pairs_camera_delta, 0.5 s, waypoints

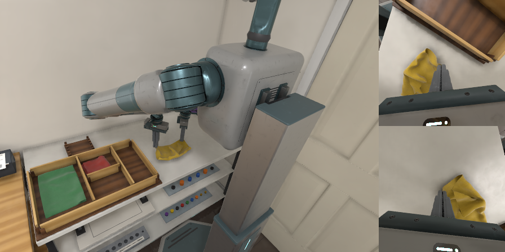R -49 85 1351, -13 85 51, -4 51 -86, 2. L -199 112 1224, -12 82 56, -96 -23 13, 1. Base. Camera 855, 12 -82 -56

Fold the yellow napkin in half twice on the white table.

R: position x=+7 y=-66 z=-23 rotation rx=+4.3 ry=-5.9 rz=-4.2 grip=-2 | L: position x=-1 y=-50 z=-14 rotation rx=-1.2 ry=+5.2 rz=+3.9 grip=-1 | base forward=+0 left=+0 turn_left=+0.0
